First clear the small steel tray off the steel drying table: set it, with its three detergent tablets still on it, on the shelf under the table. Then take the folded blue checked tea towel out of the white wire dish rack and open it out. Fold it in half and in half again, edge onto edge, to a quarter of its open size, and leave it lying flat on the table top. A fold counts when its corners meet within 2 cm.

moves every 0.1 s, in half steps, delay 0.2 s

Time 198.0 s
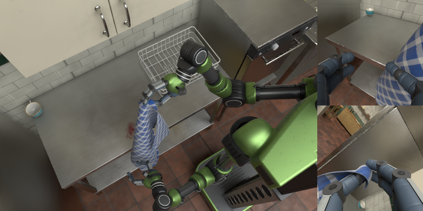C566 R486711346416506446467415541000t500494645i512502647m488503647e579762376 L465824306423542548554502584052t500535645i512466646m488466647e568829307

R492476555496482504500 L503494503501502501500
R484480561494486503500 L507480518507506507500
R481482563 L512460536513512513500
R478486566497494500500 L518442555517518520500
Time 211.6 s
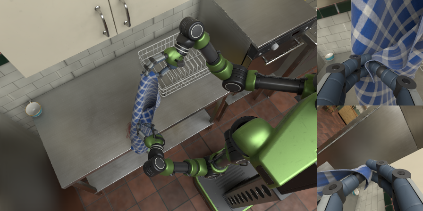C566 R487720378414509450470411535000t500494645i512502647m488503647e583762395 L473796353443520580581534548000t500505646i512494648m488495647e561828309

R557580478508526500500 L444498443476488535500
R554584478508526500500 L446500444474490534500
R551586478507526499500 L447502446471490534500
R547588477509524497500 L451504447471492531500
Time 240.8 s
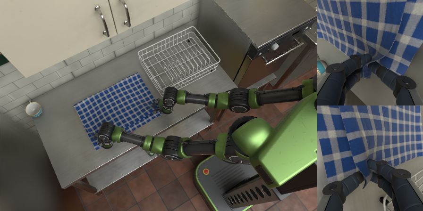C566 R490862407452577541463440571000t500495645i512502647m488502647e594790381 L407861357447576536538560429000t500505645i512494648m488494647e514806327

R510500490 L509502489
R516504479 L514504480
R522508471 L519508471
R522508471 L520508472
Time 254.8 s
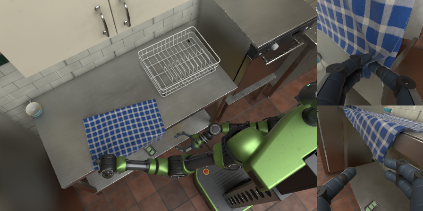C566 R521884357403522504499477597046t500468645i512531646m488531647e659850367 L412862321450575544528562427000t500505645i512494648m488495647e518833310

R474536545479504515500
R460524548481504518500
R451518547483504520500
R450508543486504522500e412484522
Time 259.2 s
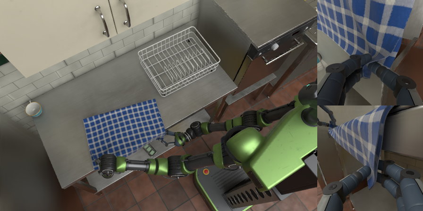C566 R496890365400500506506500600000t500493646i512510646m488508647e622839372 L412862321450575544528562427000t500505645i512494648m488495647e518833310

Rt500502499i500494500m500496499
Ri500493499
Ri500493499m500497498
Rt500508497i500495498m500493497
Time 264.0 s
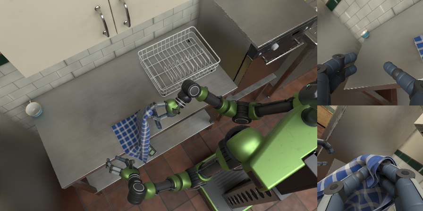C566 R483787366405496470481430569000t500494646i512506647m488505648e606826379 L437828318422520560557564552044t500531645i512470647m488470646e542845300

R481360544523476506500 L546452522544500488500
R482360542521476507500 L548452523544502488500
R482362542518476507500 L549452527543504489500
R482362542518476507500 L549452527543506489500
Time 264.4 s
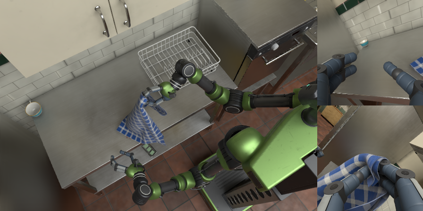C566 R479764373410498457475421555000t500494646i512506647m488506648e592808388 L444820322423510563560545566044t500531645i512470647m488470646e547847301

R484366541515478507500 L551452526540506489500
R487384535511478503500 L549452525540508489500
R491410525508480500500 L549454525537508489500
R497446514506486497500 L541462522536508488500
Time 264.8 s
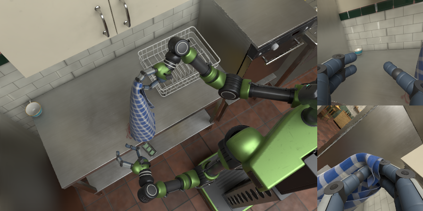C566 R475741380417499444472414543000t500494646i512505647m488506648e582782395 L452812327425500566564524573044t500531645i512470647m488470646e553849303

L532470516533506485500
L520482509523504489500
hold
hold
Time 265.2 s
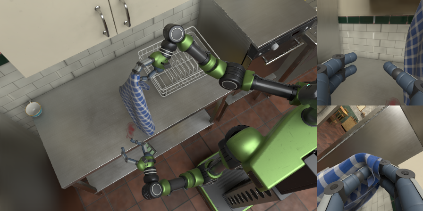C566 R474733382422502438467414538000t500494646i512505647m488506648e580764399 L459806330427493568568503573044t500531645i512470647m488470646e558850305

L503498500
hold
hold
hold
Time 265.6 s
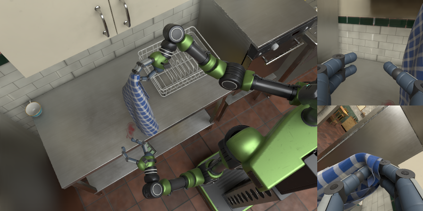C566 R474733382421502438467414538000t500494646i512505647m488506648e580764399 L459805331428491568569500573044t500531645i512470647m488470646e559850305

hold
R507498499
hold
hold
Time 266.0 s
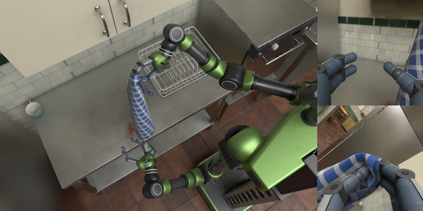C566 R474733382421502438467414538000t500494646i512505647m488506648e580764399 L459805331428491568569500573044t500531645i512470647m488470646e559850305

R507496499499498501500
hold
hold
R504498499
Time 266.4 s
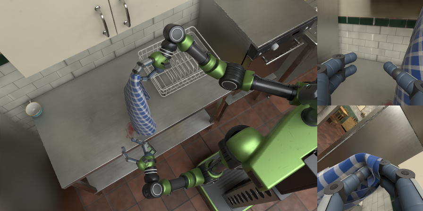C566 R474733382422502438467414538000t500494646i512505647m488506648e580764399 L459805331428491568569500573044t500531645i512470647m488470646e559850305

hold
hold
hold
hold
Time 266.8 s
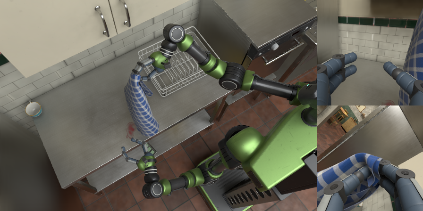C566 R474733382422501437467414539000t500494646i512505647m488506648e580764399 L459805331428491568569500573044t500531645i512470647m488470646e559850305

hold
hold
hold
hold
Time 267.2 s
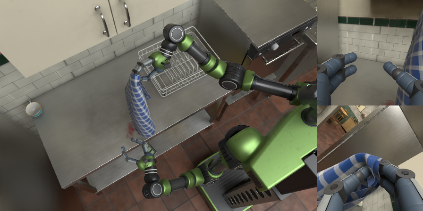C566 R474733382422501437467414539000t500494646i512505647m488506648e580764399 L459805331428491568569500573044t500531645i512470647m488470646e559850305

hold
hold
hold
hold
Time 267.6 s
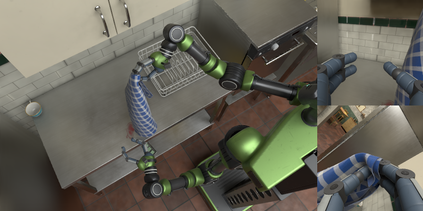C566 R474733382422501437467414539000t500494646i512505647m488506648e580764399 L459805331428491568569500573044t500531645i512470647m488470646e559850305

hold
hold
hold
hold
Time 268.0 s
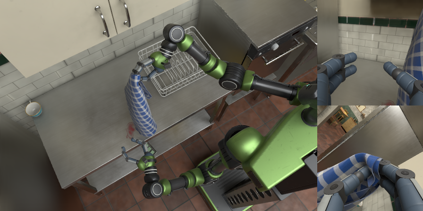C566 R474733382422501437467414539000t500494646i512505647m488506648e580764399 L459805331428491568569500573044t500531645i512470647m488470646e559850305

hold
hold
hold
hold
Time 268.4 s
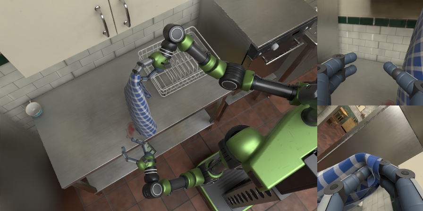C566 R474733382422501437467414539000t500494646i512505647m488506648e580764399 L459805331428491568569500573044t500531645i512470647m488470646e559850305

hold
hold
hold
hold
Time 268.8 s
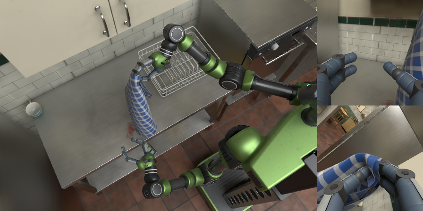C566 R474733382422501437467414539000t500494646i512505647m488506648e580764399 L459805331428491568569500573044t500531645i512470647m488470646e559850305

hold
hold
hold
hold
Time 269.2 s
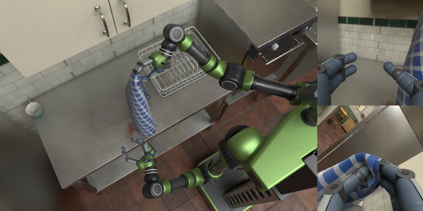C566 R474733382422501437467414539000t500494646i512505647m488506648e580764399 L459805331428491568569500573044t500531645i512470647m488470646e559850305

hold
hold
hold
hold
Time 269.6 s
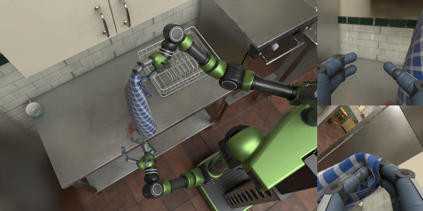C566 R474733382422501437467414539000t500494646i512505647m488506648e580764399 L459805331428491568569500573044t500531645i512470647m488470646e559850305

R504498496514500497500
R503500494526502495500
R503502489537500492500
R502506487538498491500
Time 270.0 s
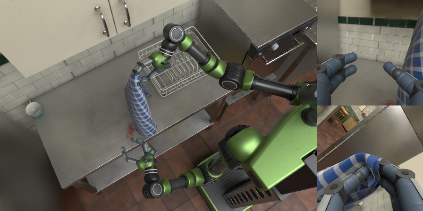C566 R474733382422504437467413535000t500494646i512505647m488506648e580764399 L459805331428491568569500573044t500531645i512470647m488470646e559850305

R503504486540496489500
R500506486538498488500
R503506486537498489500
R502508487538500491500
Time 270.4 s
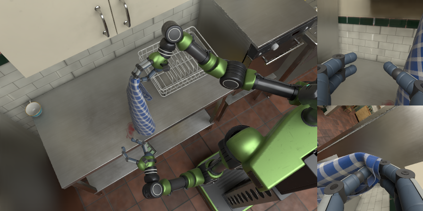C566 R474734380424522439462409515000t500494646i512505647m488506648e579755396 L459805331428491568569500573044t500531645i512470647m488470646e559850305

R502508484538500491500
R502506484538500491500
R502506484537502492500
R503506486537504492500
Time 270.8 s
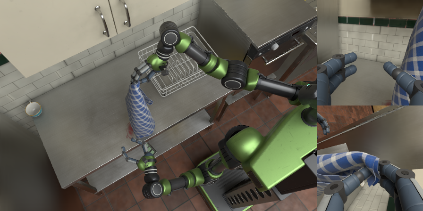C566 R473737378426539446456410495000t500495646i512505647m488506648e578746390 L459805331428491568569500573044t500531645i512470647m488470646e559850305

R503506486535506493500
R503502489534508495500
R504500493524506496500
hold
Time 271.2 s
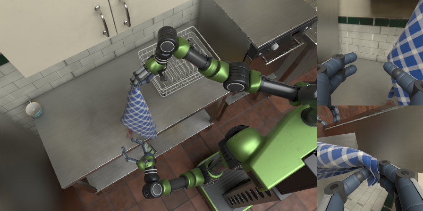C566 R473738376427553457452415477000t500495646i512505647m488506648e578740384 L459805331428491568569500573044t500531645i512470647m488470646e559850305

hold
R506498500
hold
hold
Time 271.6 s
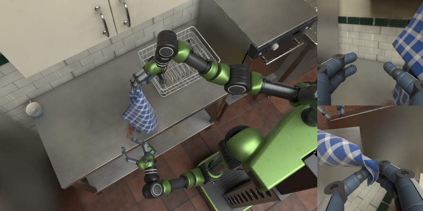C566 R472739376427558463450418471000t500495646i512505647m488506648e577738381 L459805331428491568569500573044t500531645i512470647m488470646e559850306

hold
hold
hold
hold
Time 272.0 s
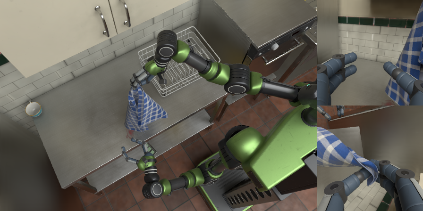C566 R472739376427557463450418472000t500495646i512505647m488506648e577738380 L459805331428491568569500573044t500531645i512470647m488470646e559850306

hold
hold
hold
hold
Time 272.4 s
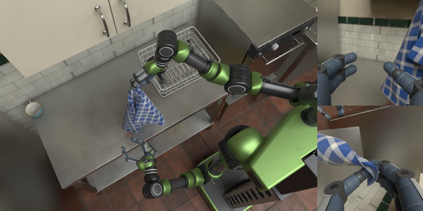C566 R472739376427557463450418472000t500495646i512505647m488506648e577738380 L459805331428491568569500573044t500531645i512470647m488470646e559850305

hold
hold
hold
hold
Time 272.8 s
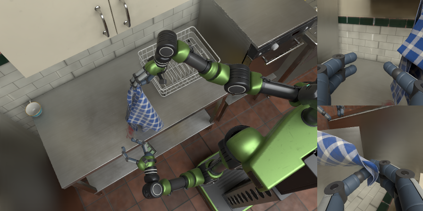C566 R472739376427557463450418472000t500495646i512505647m488506648e577738380 L459805331428491568569500573044t500531645i512470647m488470646e559850305

hold
hold
hold
hold
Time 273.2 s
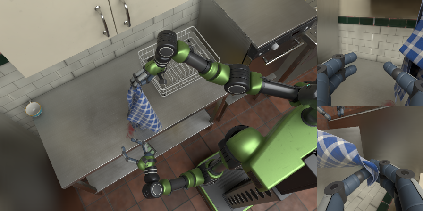C566 R472739376427557463450418472000t500495646i512505647m488506648e577738380 L459805331428491568569500573044t500531645i512470647m488470646e559850305

hold
hold
hold
hold
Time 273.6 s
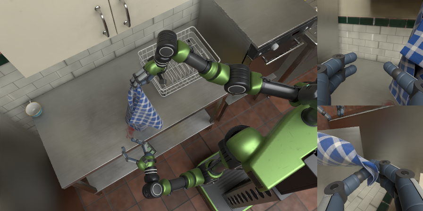C566 R472739376427557463450418472000t500495646i512505647m488506648e577738380 L459805331428491568569500573044t500531645i512470647m488470646e559850305

hold
hold
hold
hold
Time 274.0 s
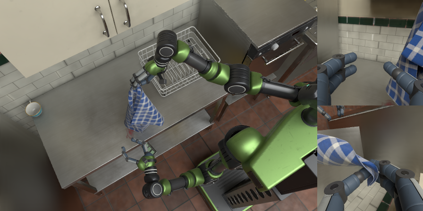C566 R472739376427557463450418472000t500495646i512505647m488506648e577738380 L459805331428491568569500573044t500531645i512470647m488470646e559850305

hold
hold
hold
hold
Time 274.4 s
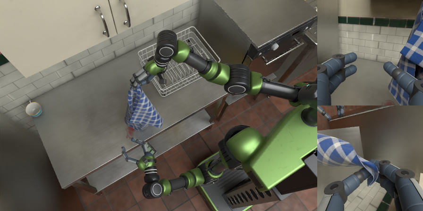C566 R472739376427557463450418472000t500495646i512505647m488506648e577738380 L459805331428491568569500573044t500531645i512470647m488470646e559850305

hold
hold
hold
hold
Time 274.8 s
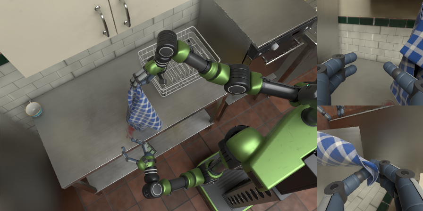C566 R472739376427557463450418472000t500495646i512505647m488506648e577738380 L459805331428491568569500573044t500531645i512470647m488470646e559850305

hold
hold
hold
hold
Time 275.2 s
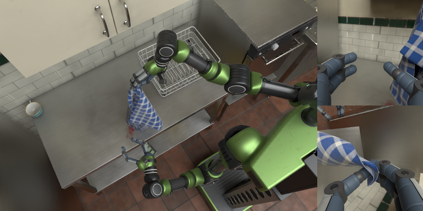C566 R472739376427557463450418472000t500495646i512505647m488506648e577738380 L459805331428491568569500573044t500531645i512470647m488470646e559850305

hold
hold
hold
hold
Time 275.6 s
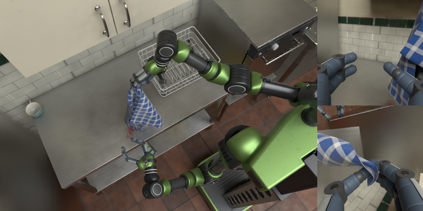C566 R472739376427557463450418472000t500495646i512505647m488506648e577738380 L459805331428491568569500573044t500531645i512470647m488470646e559850305

hold
hold
hold
hold
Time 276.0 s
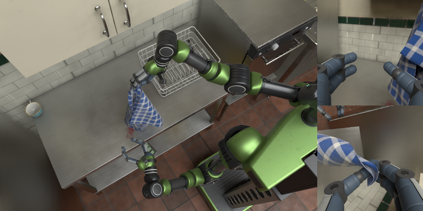C566 R472739376427557463450418472000t500495646i512505647m488506648e577738380 L459805331428491568569500573044t500531645i512470647m488470646e559850305

hold
hold
hold
hold
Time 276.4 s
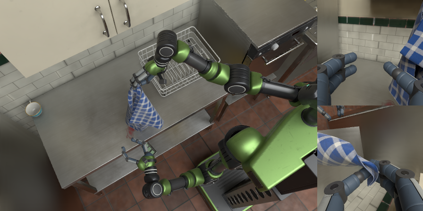C566 R472739376427557463450418472000t500495646i512505647m488506648e577738380 L459805331428491568569500573044t500531645i512470647m488470646e559850305

hold
hold
hold
R504498501506488509500 L510496502500502500500
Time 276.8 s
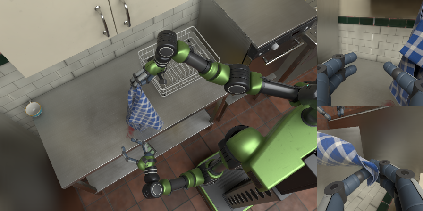C566 R472739376427557463450418472000t500495646i512505647m488506648e577738380 L459805331428491568569500573044t500531645i512470647m488470646e559850305

R504496504510478519500 L516494504500504500500
R504496507515470524500 L523492509500506500500
R504496510518470527500 L528492512499508499500
R503496509519470529500 L531492515499508499500
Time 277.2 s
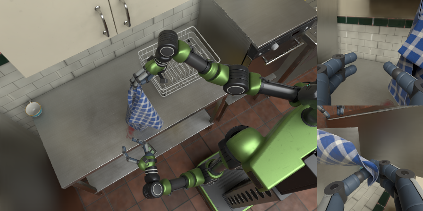C566 R472738376427554460457417465000t500495646i512505647m488506648e577740381 L460805331428492569570500572044t500531645i512470647m488470646e560850306

R503494509519472529500 L532490513499508499500
R501494507519472529500 L531490512499508499500
R501492510521474530500 L531490512499510499500
R501494510521474530500 L531492512499510499500
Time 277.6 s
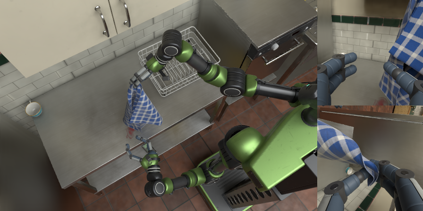C566 R472738378426548452478416450000t500495646i512505647m488506648e576749383 L465804334432493573573500569044t500531645i512470647m488470646e561850306

R501494510522476531500 L531490515499510499500
R501494510522476531500 L530490513499508499500
R500494508521476533500 L532490513499508499500
R501494510521476533500 L531490512499508501500
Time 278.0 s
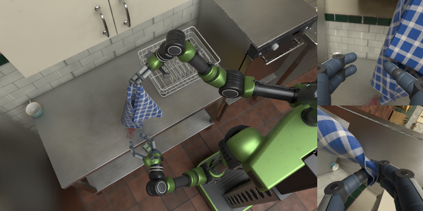C566 R471737379426541447501421438000t500495646i512504646m488506648e576756385 L470802336436494576576500565044t500531645i512470647m488470646e562851306

R501494510519476531500 L531492512500508500500
R501492510519478531500 L530490513500510500500
R500492508519478531500 L532490513499510499500
R500494508519480531500 L531490512497510500500
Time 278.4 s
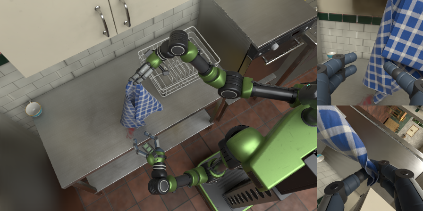C566 R471736381427534441524431431000t500495646i512504646m488506648e577763388 L474801338439495579579500561044t500531645i512470647m488470646e563851307

R500494508518480530500 L530492510499508499500
R503494509517480528500 L524492510499506499500
R503494506517482526500 L520494509
R504496501512488519500 L513496504500504500500
